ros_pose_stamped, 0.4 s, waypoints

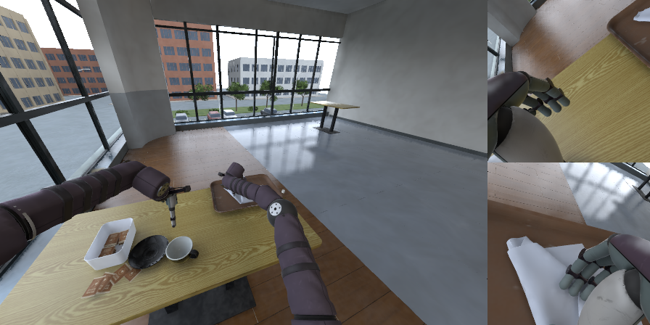R 866 -266 28, 6 9 -99, 82 -57 0, 44, tips 15 12 139, 21 71 141, 4 71 141, -12 72 136, -27 75 121. L 634 72 176, 0 0 -100, -100 0 0, 114, tips 15 24 137, 21 -109 141, 4 -109 141, -13 -110 136, -28 -111 118. Camera 60 -31 678, 83 -30 -47, -34 -94 0
right_pose: {position: {x: 0.8656, y: -0.2656, z: 0.0284}, orientation: {x: -0.885, y: -0.463, z: -0.047, w: 0.025}}
right_gripper: {position: 0.0437}
right_thumb: {thumb_x: 0.0152, thumb_y: 0.0123, thumb_z: 0.1392}
right_index: {index_x: 0.0210, index_y: 0.0711, index_z: 0.1408}
right_middle: {middle_x: 0.0040, middle_y: 0.0711, middle_z: 0.1408}
right_ring: {ring_x: -0.0125, ring_y: 0.0720, ring_z: 0.1360}
right_little: {little_x: -0.0272, little_y: 0.0749, little_z: 0.1209}
left_pose: {position: {x: 0.6342, y: 0.0719, z: 0.1758}, orientation: {x: 0.707, y: -0.707, z: -0.001, w: 0.000}}
left_gripper: {position: 0.1142}
left_thumb: {thumb_x: 0.0150, thumb_y: 0.0244, thumb_z: 0.1374}
left_index: {index_x: 0.0211, index_y: -0.1092, index_z: 0.1406}
left_middle: {middle_x: 0.0040, middle_y: -0.1093, middle_z: 0.1405}
left_ring: {ring_x: -0.0126, ring_y: -0.1100, ring_z: 0.1359}
left_little: {little_x: -0.0281, little_y: -0.1111, little_z: 0.1181}

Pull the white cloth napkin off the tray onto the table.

right_pose: {position: {x: 0.8657, y: -0.2651, z: 0.0226}, orientation: {x: -0.885, y: -0.463, z: -0.047, w: 0.025}}
right_gripper: {position: 0.0438}
right_thumb: {thumb_x: 0.0153, thumb_y: 0.0123, thumb_z: 0.1392}
right_index: {index_x: 0.0210, index_y: 0.0710, index_z: 0.1409}
right_middle: {middle_x: 0.0040, middle_y: 0.0712, middle_z: 0.1409}
right_little: {little_x: -0.0272, little_y: 0.0747, little_z: 0.1208}
left_pose: {position: {x: 0.6341, y: 0.0718, z: 0.1757}, orientation: {x: 0.707, y: -0.707, z: 0.000, w: 0.000}}
